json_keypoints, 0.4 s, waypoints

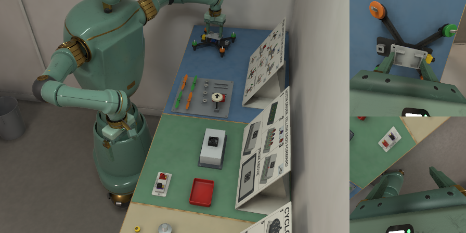R 539 -435 1067, 0 0 -100, 0 -100 0, 110. L 274 584 933, 0 0 -100, -99 -16 0, 66. Base. Camera 1234 -983 2006, -46 56 -68, 80 60 -4
{"right": {"points": [539.2, -434.8, 1186.6, 539.1, -369.7, 1066.6, 539.0, -499.7, 1066.6]}, "left": {"points": [273.7, 583.5, 1052.6, 231.3, 577.1, 932.5, 316.3, 590.7, 932.6]}, "base": [0.0, 0.0, 0.000]}

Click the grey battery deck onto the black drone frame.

{"right": {"points": [539.3, -434.9, 1186.5, 539.3, -369.8, 1066.5, 539.2, -499.8, 1066.5]}, "left": {"points": [273.5, 584.0, 1046.7, 236.2, 578.4, 926.6, 311.2, 590.4, 926.7]}, "base": [0.2, -0.1, 0.000]}
